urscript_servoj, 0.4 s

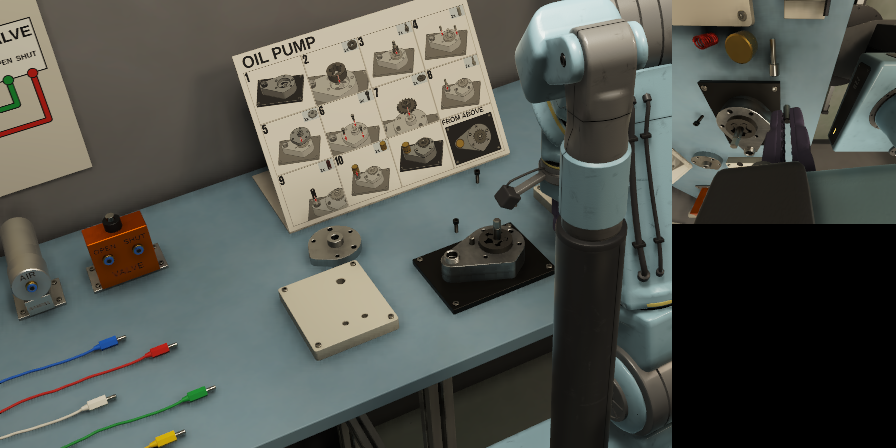R joints -3 9 -22 135 -6 44 42, 367 -95 99, 0 1 -100, -98 -22 0, 6. Torso joints 437. Camera -518 540 972, 75 -25 -61, -40 -91 -12
servoj([-0.0503, 0.1500, -0.3863, 2.3489, -0.1000, 0.7664, 0.7416])
rq_move(232)
set_torso([0.437])

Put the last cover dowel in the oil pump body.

servoj([-0.0959, 0.3182, -0.3029, 2.1456, -0.0614, 0.8069, 0.7038])
rq_move(255)
